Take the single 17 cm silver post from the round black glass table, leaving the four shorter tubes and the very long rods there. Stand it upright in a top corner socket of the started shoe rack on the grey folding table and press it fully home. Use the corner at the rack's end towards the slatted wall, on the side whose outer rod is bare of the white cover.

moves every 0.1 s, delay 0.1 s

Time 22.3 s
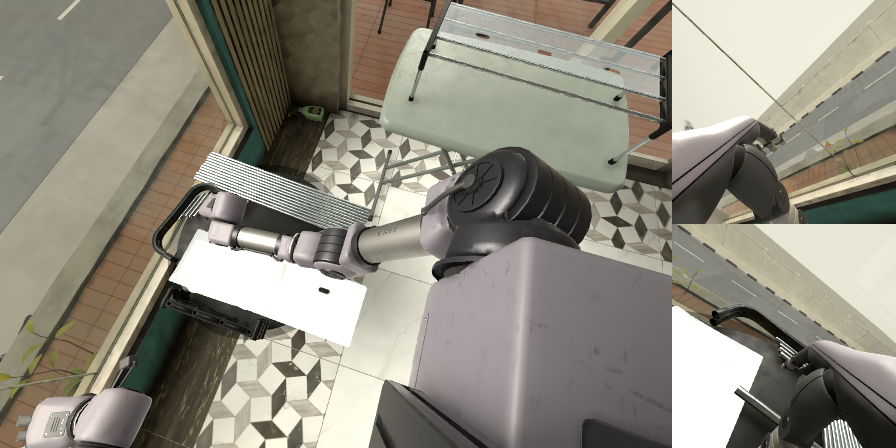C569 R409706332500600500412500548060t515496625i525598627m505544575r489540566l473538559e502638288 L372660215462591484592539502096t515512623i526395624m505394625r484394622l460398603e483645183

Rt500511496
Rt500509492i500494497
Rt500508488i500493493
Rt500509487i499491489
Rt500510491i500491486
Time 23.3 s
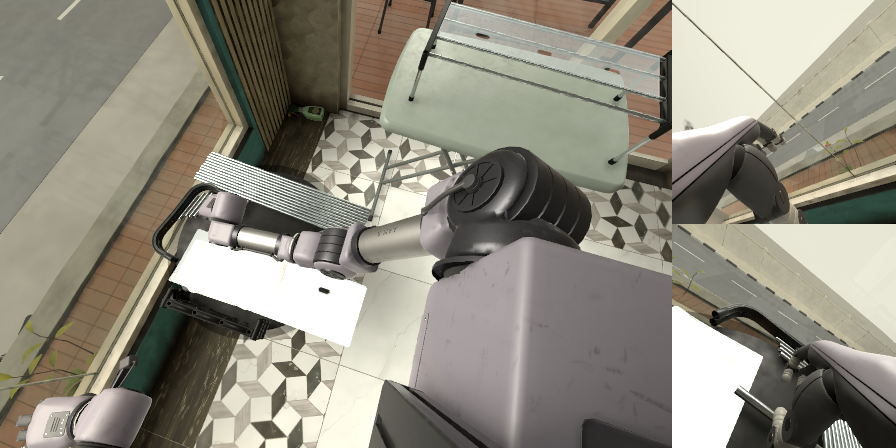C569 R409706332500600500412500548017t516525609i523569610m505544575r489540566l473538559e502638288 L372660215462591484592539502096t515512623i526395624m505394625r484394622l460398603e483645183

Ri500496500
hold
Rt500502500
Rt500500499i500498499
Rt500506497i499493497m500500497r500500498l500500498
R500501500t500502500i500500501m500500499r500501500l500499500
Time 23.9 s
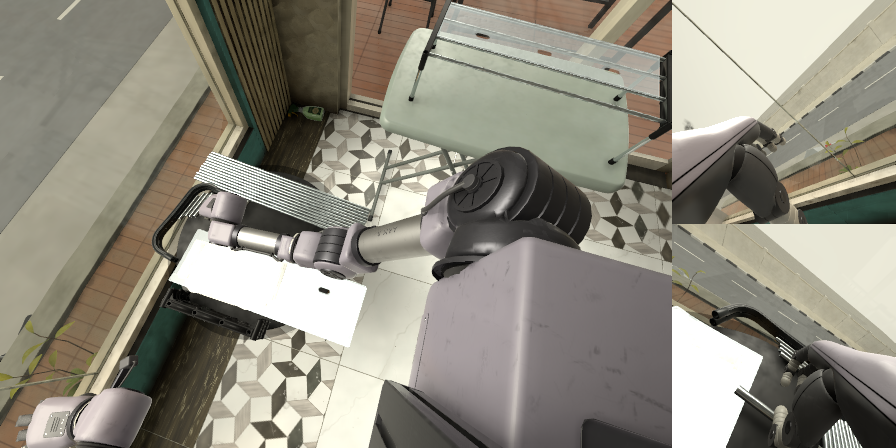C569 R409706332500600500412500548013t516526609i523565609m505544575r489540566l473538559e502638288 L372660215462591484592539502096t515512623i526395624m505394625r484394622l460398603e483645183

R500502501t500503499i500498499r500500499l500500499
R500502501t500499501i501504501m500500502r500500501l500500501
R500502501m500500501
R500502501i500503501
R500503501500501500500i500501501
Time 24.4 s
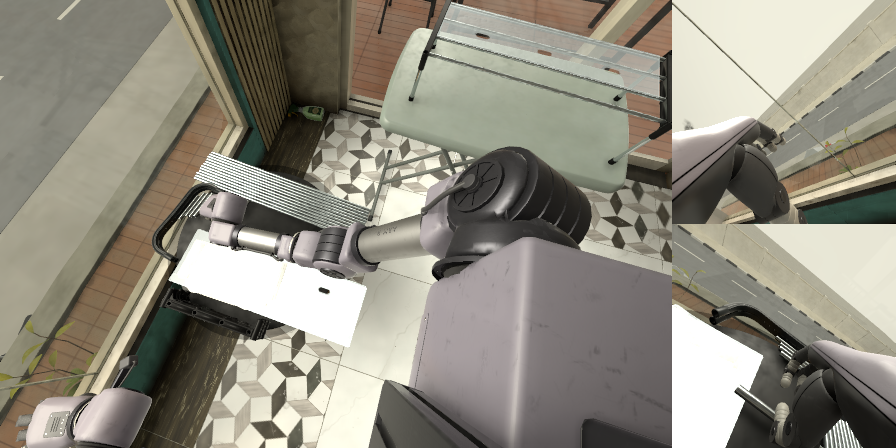C569 R409707332500600500412500548011t516528608i522564609m505544574r489540566l473538559e501638288 L372660215462591484592539502096t515512623i526395624m505394625r484394622l460398603e483645183

R500504501
R500504500
R501504500
R501505500
R501505501
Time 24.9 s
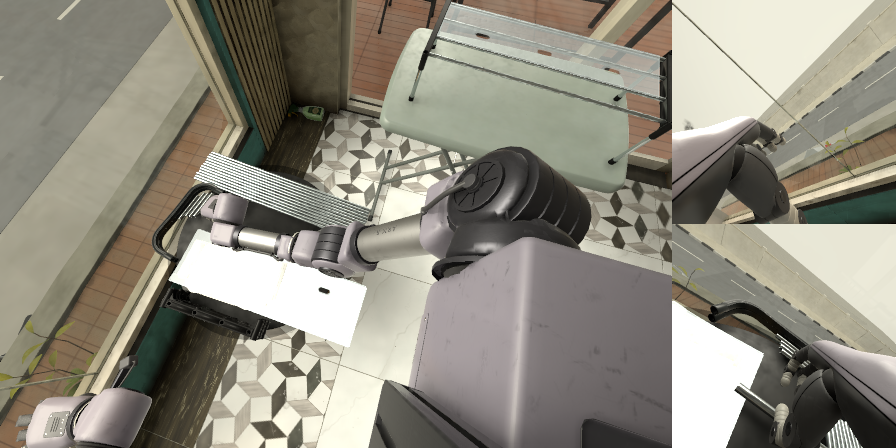C569 R409709333500600500413500549011t516528608i523565610m505544574r489540566l473538559e501637289 L372660215462591484592539502096t515512623i526395624m505394625r484394622l460398603e483645183

R500505502500501500500
R500505501
R501505501
R501504501
R500505501
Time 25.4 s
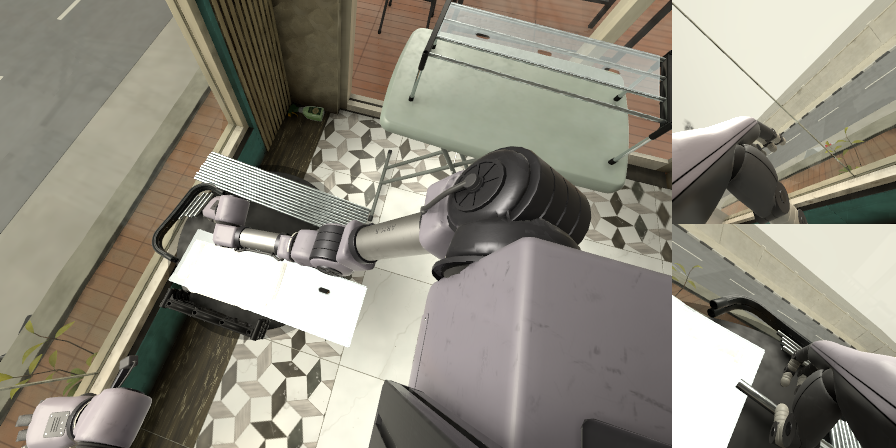C569 R409711333500600500413500550011t516528608i523565610m505544574r489540566l473538559e500637290 L372660215462591484592539502096t515512623i526395624m505394625r484394622l460398603e483645183

R499504501500501500500
R500504501
R500503501
R501503501
hold
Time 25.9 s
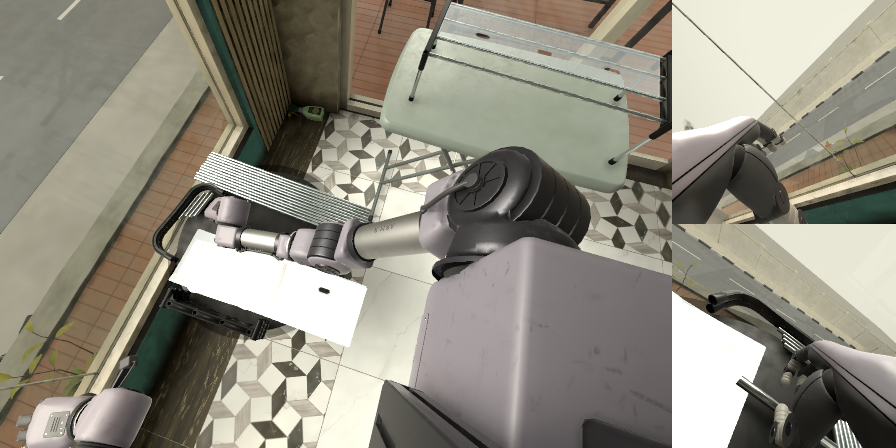C569 R409714334500600500414500551011t516528608i523565610m505544574r489540566l473538559e499636290 L372660215462591484592539502096t515512623i526395624m505394625r484394622l460398603e483645183

R500501500
R500501500
hold
R500501500
hold
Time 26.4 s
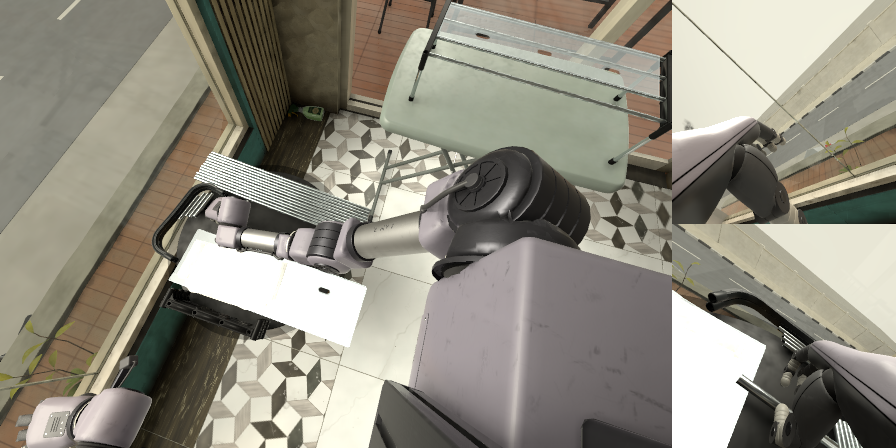C569 R409714334500600500414500551011t516528608i523565610m505544574r489540566l473538559e499636290 L372660215462591484592539502096t515512623i526395624m505394625r484394622l460398603e483645183

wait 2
R500501500
R500502500
R500503501
R500504501
R500505500
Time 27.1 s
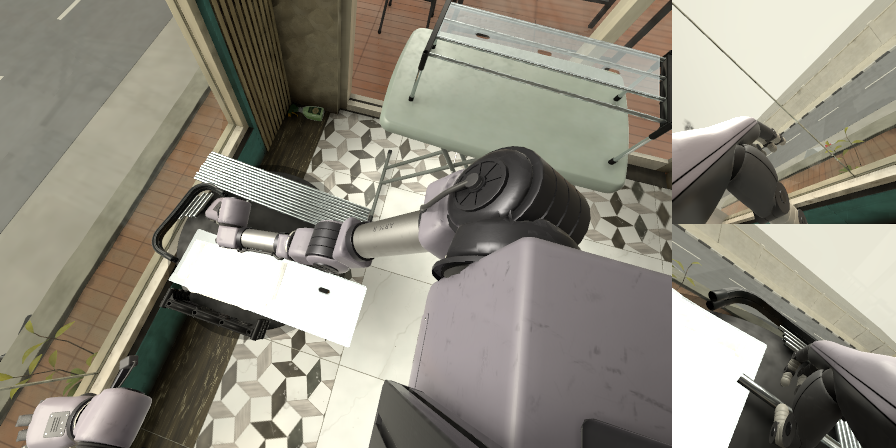C569 R409715334500600500414500551011t516528608i523565610m505544574r489540566l473538559e498635291 L372660215462591484592539502096t515512623i526395624m505394625r484394622l460398603e483645183

R500505500
R500504500
R500505500
R500505500
R500504500
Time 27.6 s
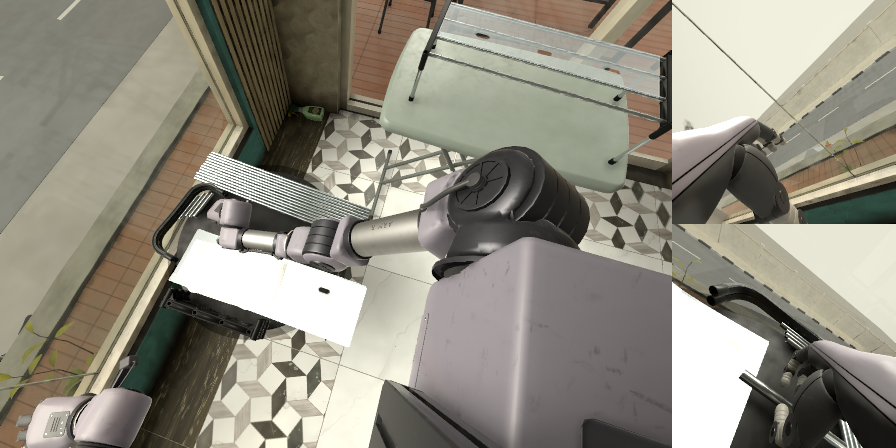C569 R409718334500600500414500551011t516528608i523565610m505544574r489540566l473538559e496634291 L372660215462591484592539502096t515512623i526395624m505394625r484394622l460398603e483645183

hold
hold
R500500500
R500501500
hold
R500501500
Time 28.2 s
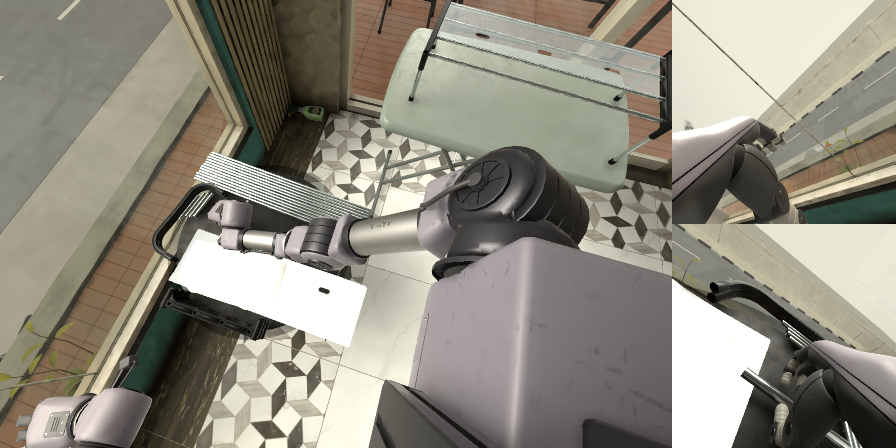C569 R409719334500600500414500551011t516528608i523565610m505544574r489540566l473538559e495633292 L372660215462591484592539502096t515512623i526395624m505394625r484394622l460398603e483645183

R500502500
hold
R500501500
R500501500
R500502500
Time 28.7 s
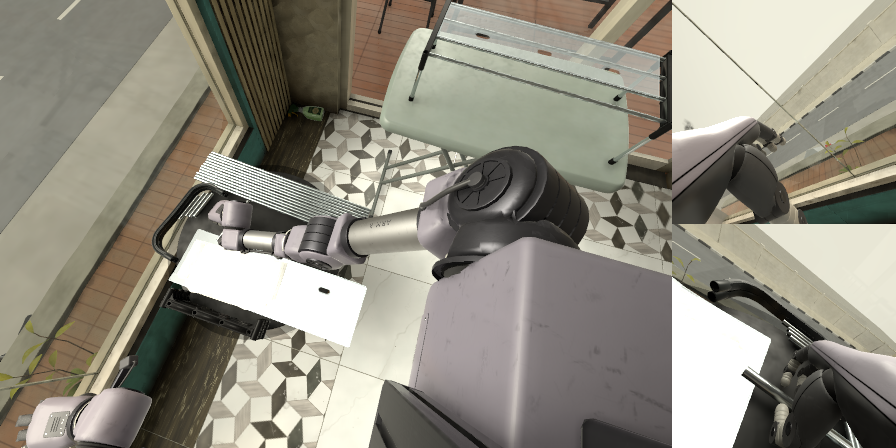C569 R409719334500600500414500551011t516528608i523565610m505544574r489540566l473538559e495633292 L372660215462591484592539502096t515512623i526395624m505394625r484394622l460398603e483645183

hold
hold
Rt500500501
R501502500i500501501
hold
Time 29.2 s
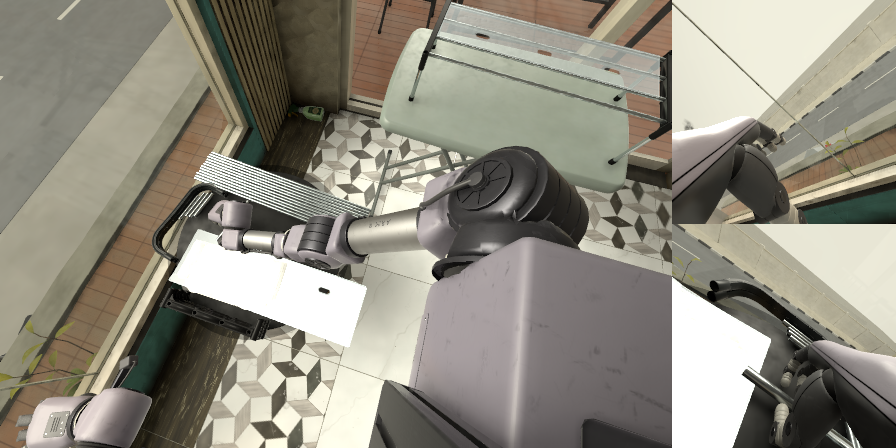C569 R409720334500600500414500551011t516528608i522564609m505544574r489540566l473538559e494633292 L372660215462591484592539502096t515512623i526395624m505394625r484394622l460398603e483645183

hold
Ri500502501
hold
Ri500501501
Rt500504501i500497501
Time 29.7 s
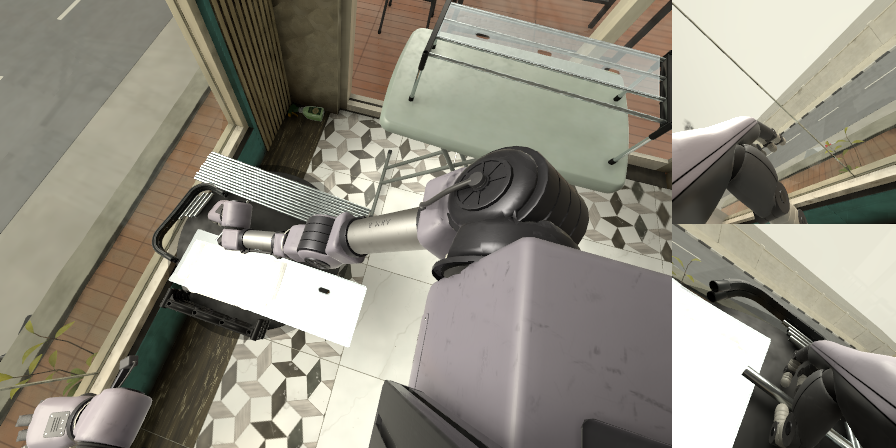C569 R409720334500600500414500551011t516528608i522564609m505544574r489540566l473538559e494632292 L372660215462591484592539502096t515512623i526395624m505394625r484394622l460398603e483645183

R501501499t500505500i500495500
hold
Rt500503500i500495500
Ri500495500
R501501500t500502500
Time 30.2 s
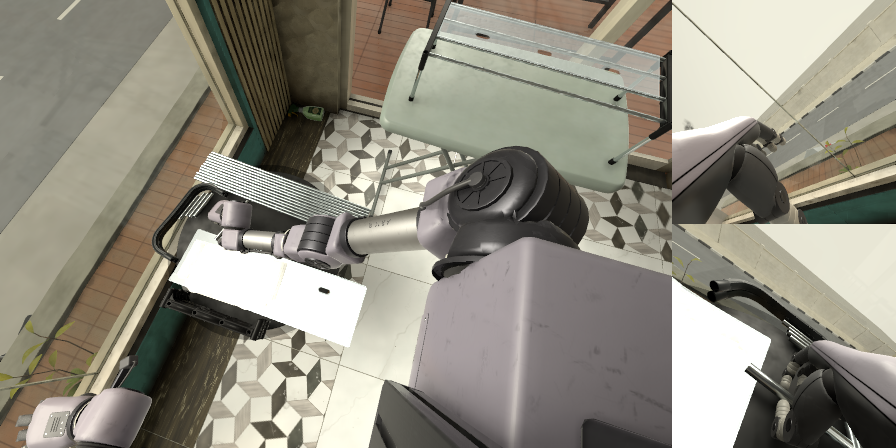C569 R409719334500600500414500551003t516533608i522558610m505544574r489540566l473538559e494632292 L372660215462591484592539502096t515512623i526395624m505394625r484394622l460398603e483645183

Rt500499499i500499499
Rt500502498i500498498m500500497r500500497l500500498
hold
Rt501504499i500496499m500500497r500500497l500500497
Rm500500497r500500497
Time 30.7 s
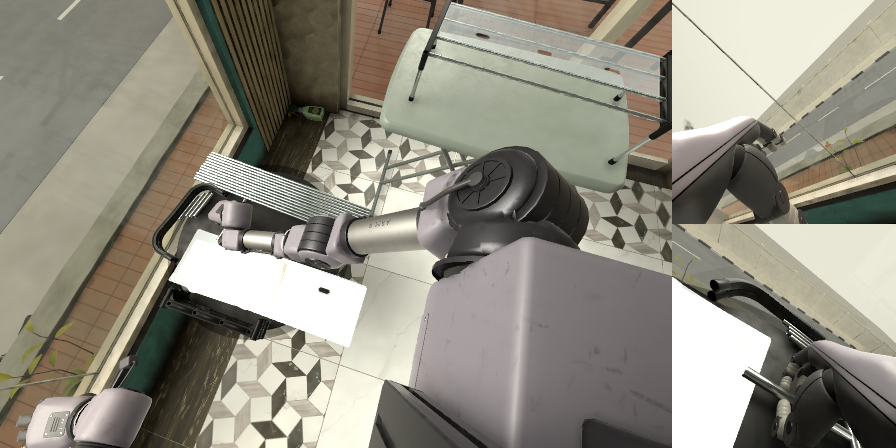C569 R409720334500600500414500551002t515533607i522557608m505544572r489540563l473538558e494633292 L372660215462591484592539502096t515512623i526395624m505394625r484394622l460398603e483645183

R500501500m500500497l500500498
Rt501504499m500500497r500500497l500500498
Rm500500497r500500497l500500498
Rm500500497l500501498
hold
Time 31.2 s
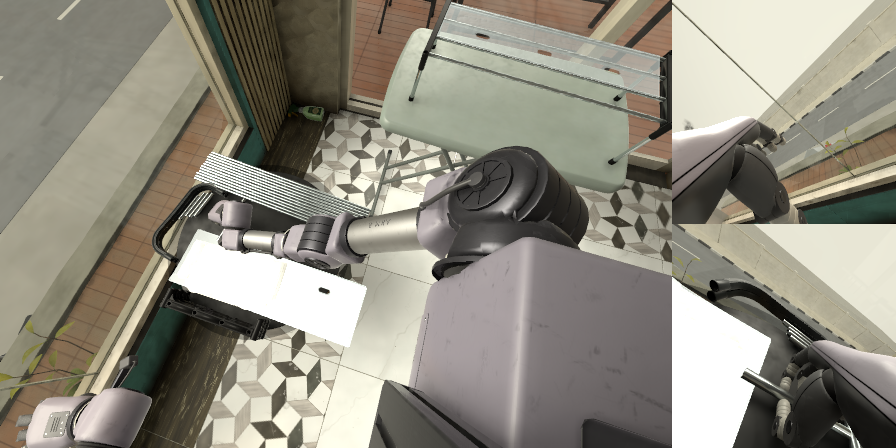C569 R409720334500600500414500551002t515533607i522556609m505544567r489540559l473538554e494632292 L372660215462591484592539502096t515512623i526395624m505394625r484394622l460398603e483645183

Rm500501498r500501499l500501498
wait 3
R501500499
hold
R501501500
R500501500
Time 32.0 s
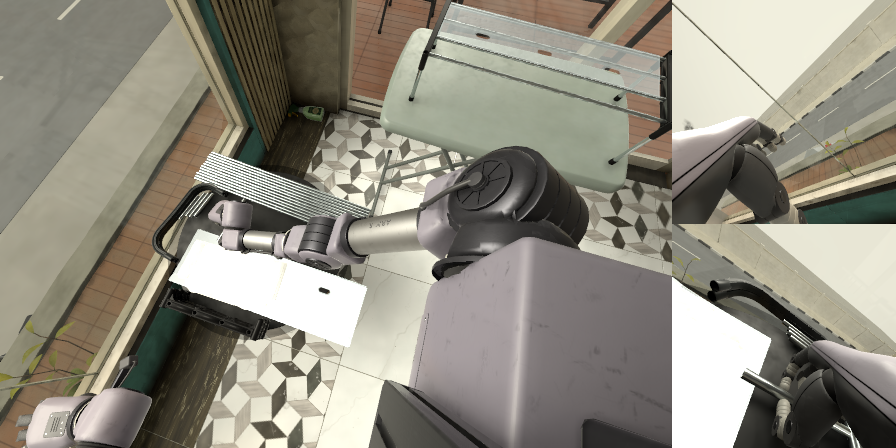C569 R409720334500600500414500551002t515533608i522556609m505545565r488541558l473539552e495633292 L372660215462591484592539502096t515512623i526395624m505394625r484394622l460398603e483645183

hold
hold
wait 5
R500499499
R500497499
R500494498
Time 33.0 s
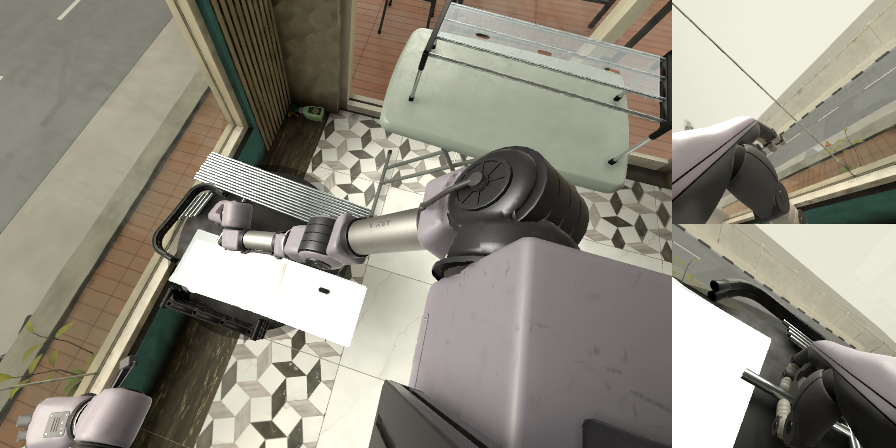C569 R409719334500600500414500551002t515533608i522556609m505545565r488541558l473539552e495633292 L372660215462591484592539502096t515512623i526395624m505394625r484394622l460398603e483645183

R499491498
R498490499
R499490499
R499490500
R500491500
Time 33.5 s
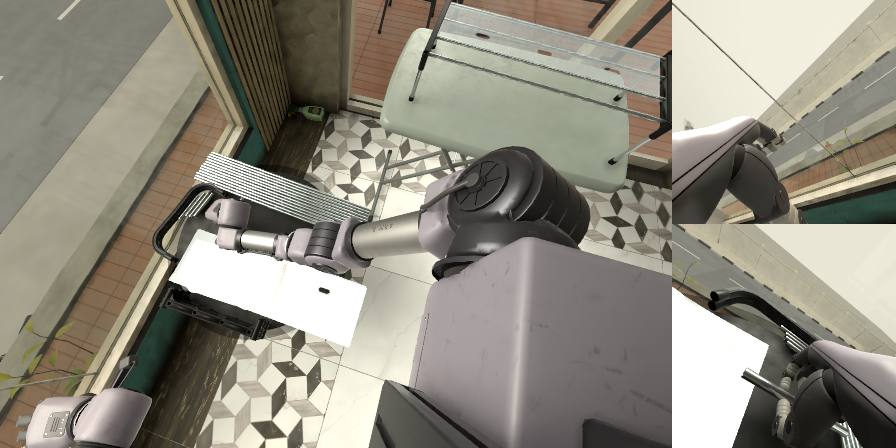C569 R409714333500600500414500551002t515534608i522556609m505545565r488541558l473539552e498636290 L372660215462591484592539502096t515512623i526395624m505394625r484394622l460398603e483645183

hold
R500498500
hold
hold
Rt501505499i500495498r500501500l500501500
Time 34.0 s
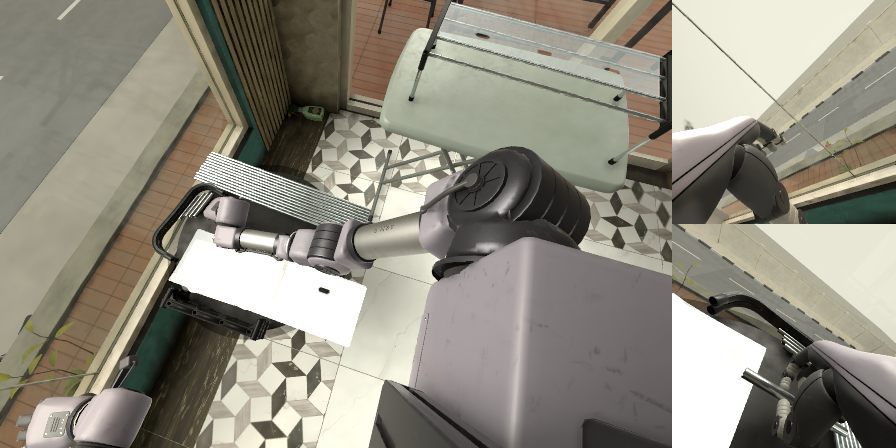C569 R409713333500600500414500551002t515534608i522556609m505545565r488541558l473539552e499636290 L372660215462591484592539502096t515512623i526395624m505394625r484394622l460398603e483645183

Rt501508497i499492496
Rt501509496i499491495m500500499r500501499
Rt501510496i499490495l500501499
Rt502510496m500500498r500501498
Rt503510496
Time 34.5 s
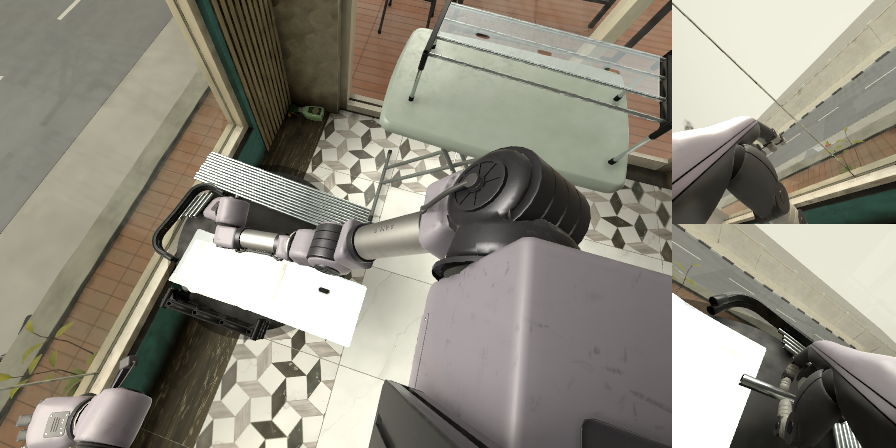C569 R409713333500600500414500551000t514535608i522555609m505545564r488542557l472540552e499636290 L372660215462591484592539502096t515512623i526395624m505394625r484394622l460398603e483645183

hold
hold
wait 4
R500498500
R501496500
R501494500
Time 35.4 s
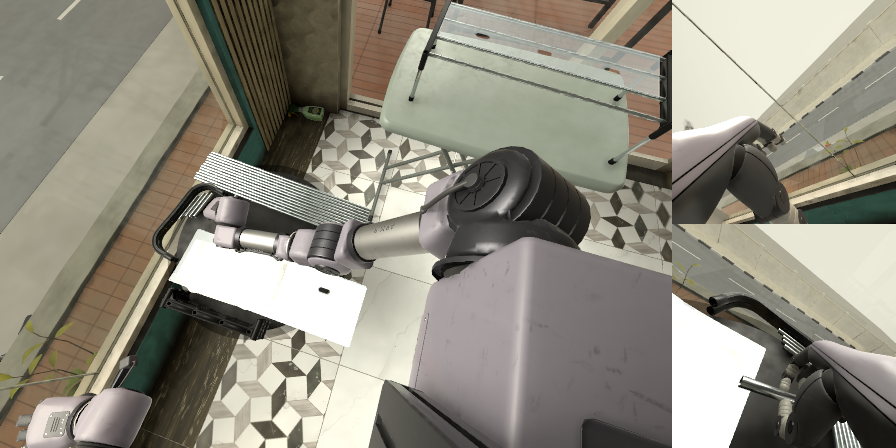C569 R409712333500600500414500551000t514535608i522555609m505545563r488543556l472540551e499636290 L372660215462591484592539502096t515512623i526395624m505394625r484394622l460398603e483645183

R500491500
R499489500
R499487501499501500500
R499485502498501501500
R499482504497502502500
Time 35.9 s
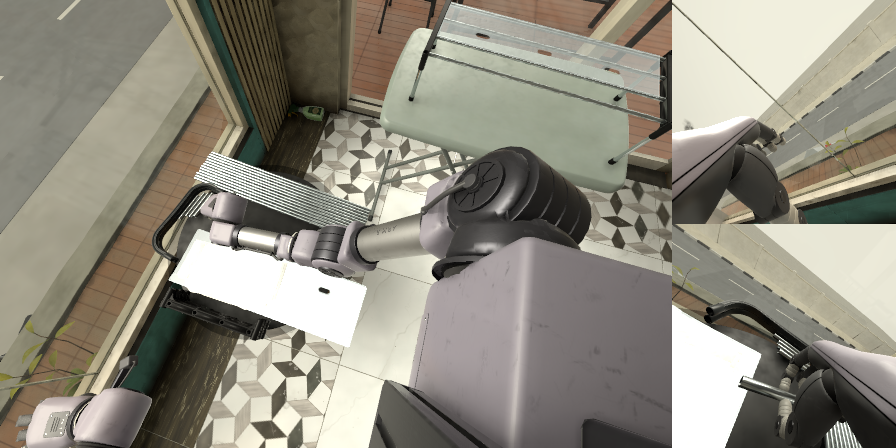C569 R409707333500600499414500551000t514535608i522555609m505545563r488543556l472540551e501637289 L372660215462591484592539502096t515512623i526395624m505394625r484394622l460398603e483645183

R499480506496502503500t505510496i500491494
R498478508494503505500
R499476510492504506500
R499474511491504506500
R498473512491505507500
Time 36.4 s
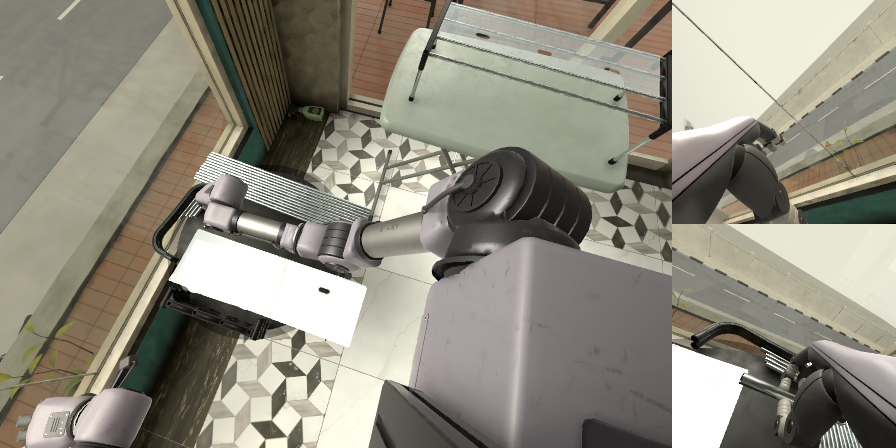C569 R408694337490599488418499557001t515534608i522555609m505545563r488543556l472540551e505639293 L372660215462591484592539502096t515512623i526395624m505394625r484394622l460398603e483645183

R496471512490505508500
R497471512490505508500
R497469511490505507500
R497468511490505507500
R496466512490505508500
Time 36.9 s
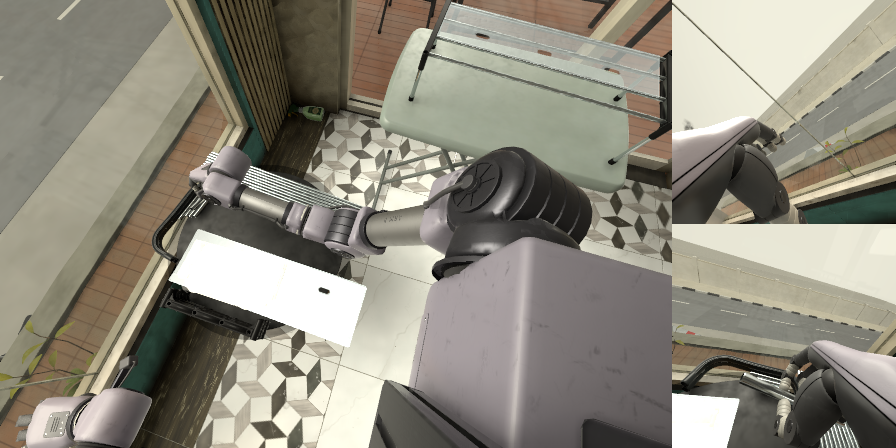C569 R406677343474593472424498565001t515534608i522555609m505545563r488543556l472540551e508639301 L372660215462591484592539502096t515512623i526395624m505394625r484394622l460398603e483645183

R496467512490505508500
R497466512490505508500
R498466512491505507500
R498465511491505507500
R497465511490505508500
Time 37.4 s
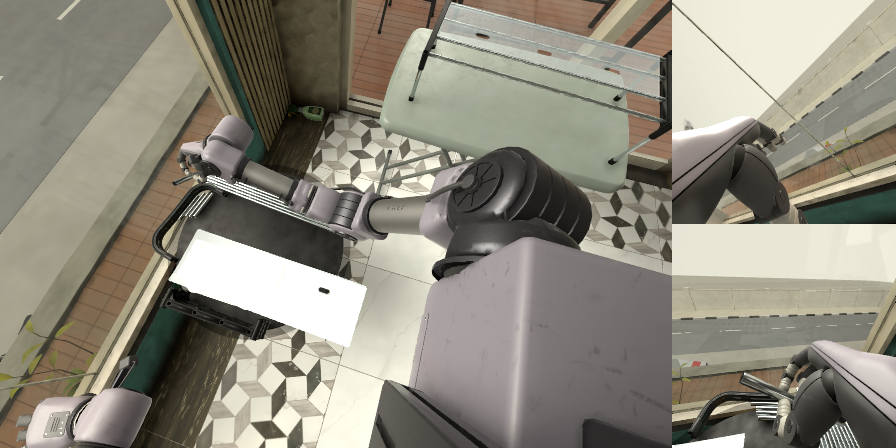C569 R403659348459582460430500572001t515534608i522555609m505545563r488543556l472540551e510637310 L372660215462591484592539502096t515512623i526395624m505394625r484394622l460398603e483645183

R497465512490505508500
R497466512490505507500
R497466511490505507500
R497466511490505508500
R497466510491505508500
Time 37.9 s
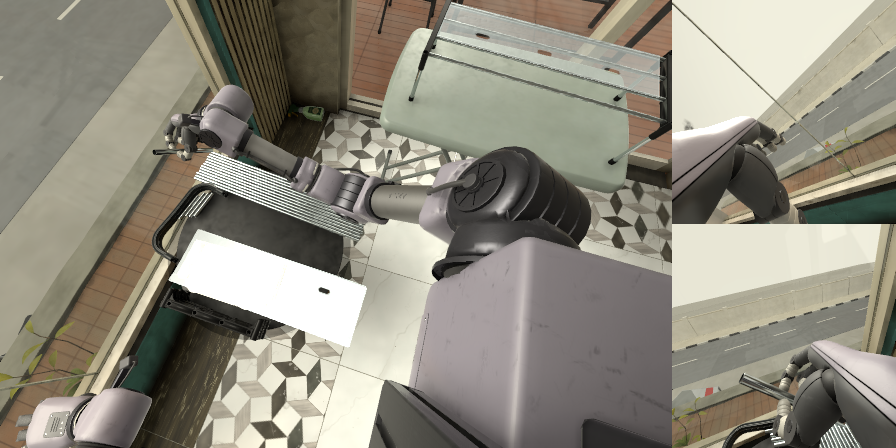C569 R401641353445568452437504577001t515534608i522555609m505545563r488543556l472540551e511634317 L372660215462591484592539502096t515512623i526395624m505394625r484394622l460398603e483645183

R498467510491505508500
R498466510490506508500
R497468510490505508500
R497469510491505508500
R497471510491505507500
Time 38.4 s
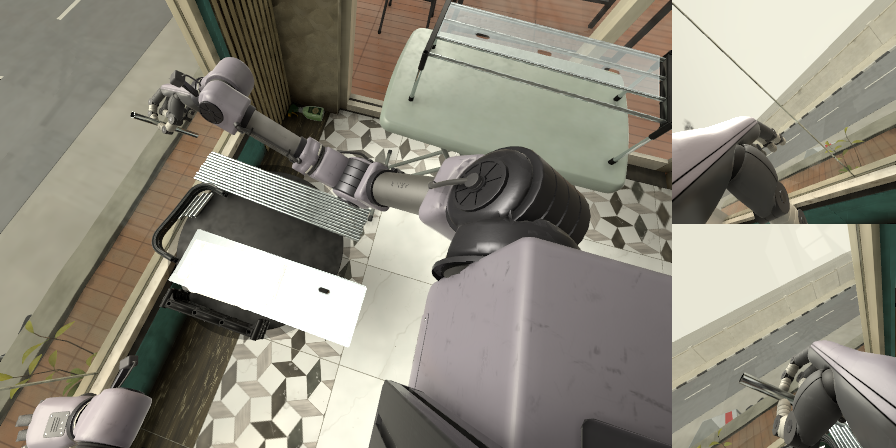C569 R399621359430549447444510582001t515534608i522555609m505545563r488543556l472540551e512629326 L372660215462591484592539502096t515512623i526395624m505394625r484394622l460398603e483645183

R497472510490505507500
R497474511490505508500
R498476512490505508500
R497478511491505508500
R497479510491506508500
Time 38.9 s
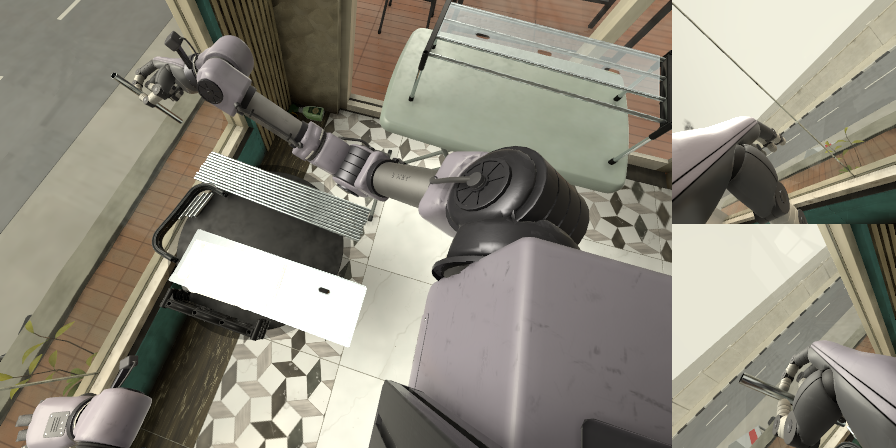C569 R397607365420528447450517585001t515534608i522555609m505545563r488543556l472540551e512626330 L372660215462591484592539502096t515512623i526395624m505394625r484394622l460398603e483645183

R497481510491506507500
R497483509491505507500
R496485508491504507500
R496488507493504506500
R497489506494504505500
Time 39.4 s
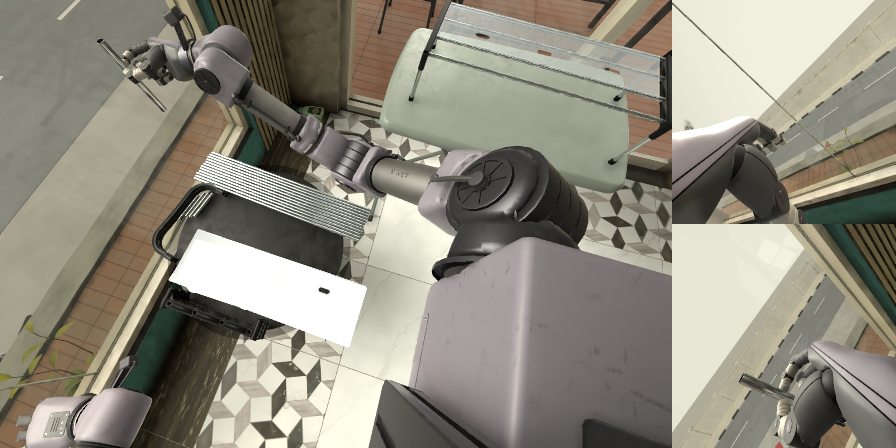C569 R395598370413510451455525586001t515534608i522555609m505545563r488543556l472540551e511624331 L372660215462591484592539502096t515512623i526395624m505394625r484394622l460398603e483645183

R498491505495503504500
R498493504495502504500
R498496503497502503500
R499498502498501501500
R499499501
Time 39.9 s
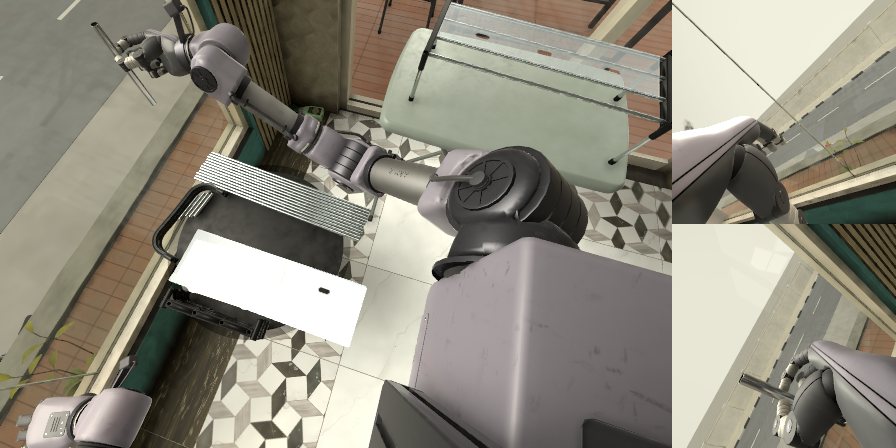C569 R394594372411502454457528586001t515534608i522555609m505545563r488543556l472540551e510623331 L372660215462591484592539502096t515512623i526395624m505394625r484394622l460398603e483645183

hold
R500500500
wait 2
B500500495
B500500485
B500500474
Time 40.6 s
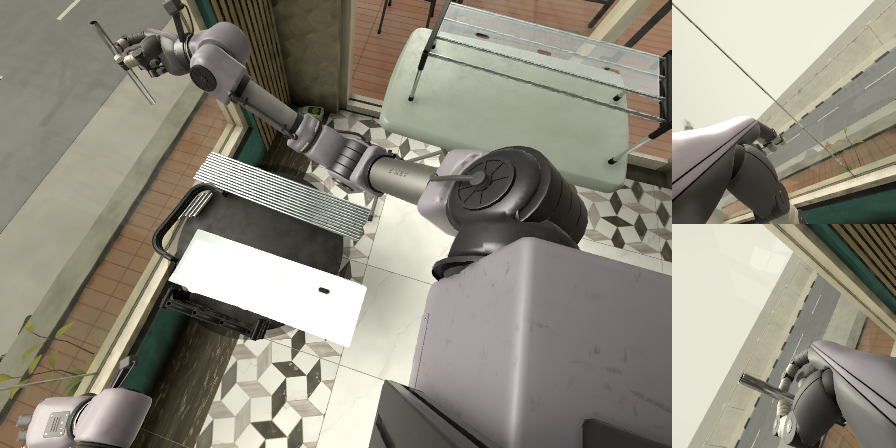C569 R395594372411502455457529585001t515534608i522555609m505545563r488543556l472540551e510623331 L372660215461591484592539501096t515512623i526395624m505394625r484394622l460398603e483645183

B500500463
B500500454
B500500444
B500500436
B500500430
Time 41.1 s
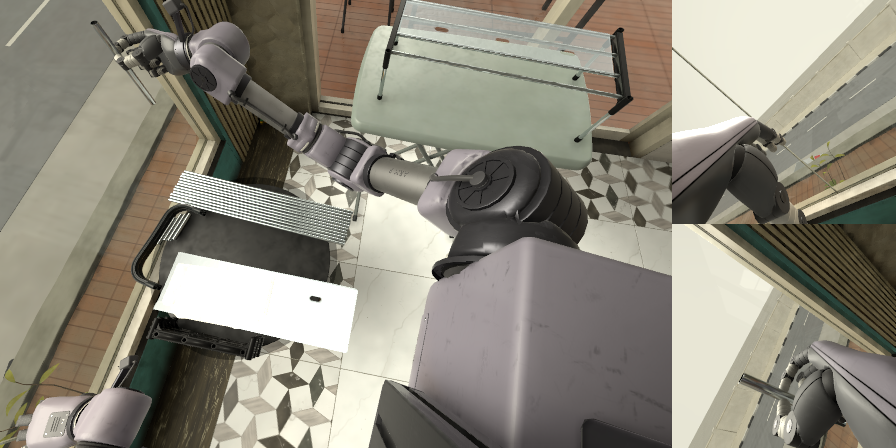C569 R399599378409502458460529587001t515534608i522555609m505545563r488543556l472540551e516628333 L370665222461591485592539498096t515512623i526395624m505394625r484394622l460398603e479650187

B500500425
B500500421
B500500420
B500500419
B500500421
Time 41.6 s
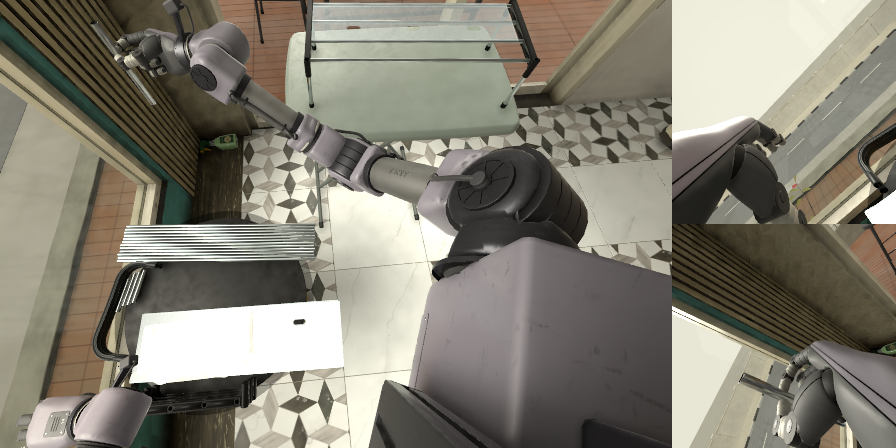C568 R401591373410502456458529586001t515534608i522555609m505545563r488543556l472540551e516620330 L376657217461591484592539500096t515512623i526395624m505394625r484394622l460398603e487643183

B500500424
B500500426
B500500431
B500500438
B500500448
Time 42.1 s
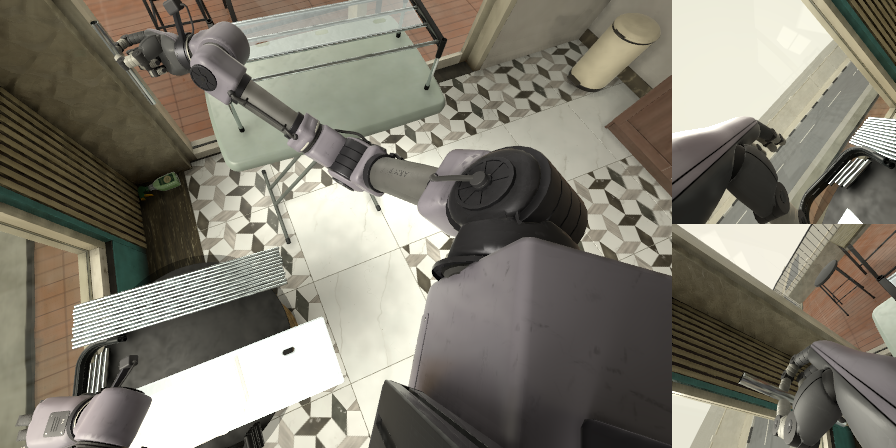C569 R397596375410502457459529586001t515534608i522555609m505545563r488543556l472540551e511626331 L370662219461591485592539499096t515512623i526395624m505394625r484394622l460398603e481648184

B500500457
B500500465
B500500476
B500500487
hold
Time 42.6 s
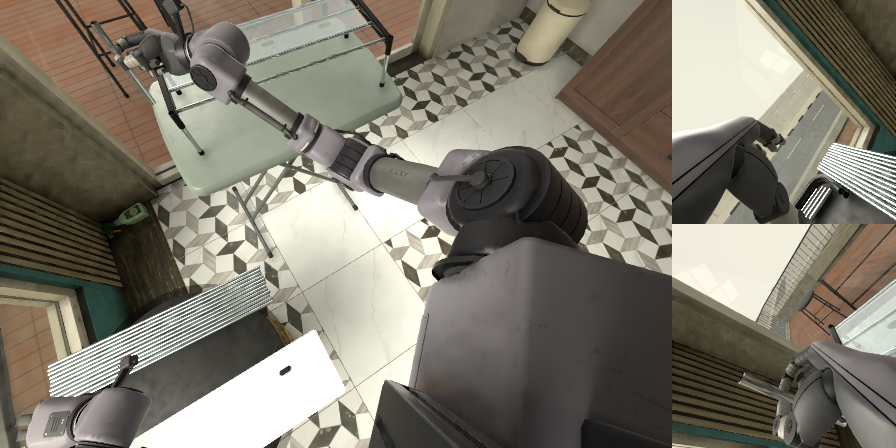C570 R394597370411502455457529586001t515534608i522555609m505545563r488543556l472540551e509626328 L371663213462591484592539501096t515512623i526395624m505394625r484394622l460398603e482649180

hold
hold
hold
hold
R500501500
R500502500
